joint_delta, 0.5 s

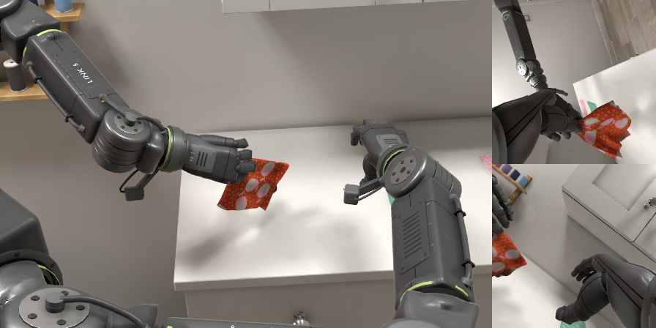R joints 73 52 -75 87 122 -26 -39, 633 -140 1011, 30 49 -82, 56 60 57, 55, tips 12 5 105, 18 73 105, 3 73 105, -10 73 102, -23 74 92. L joints 108 28 -118 127 16 -57 35, 515 -2 1001, 83 16 -53, -19 98 0, 0, tips 12 -36 105, 21 -44 106, 3 -45 106, -10 -38 103, -23 -39 92. Torso joints 696. Camera -63 -586 1606, 57 57 -59, 68 -73 -4

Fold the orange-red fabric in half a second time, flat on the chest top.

R571393476393522310560489t500506500i500495500m500493500r500493500l500496500 L500500500500500500500501t503479492i496511496m501508496r500499500l500500500
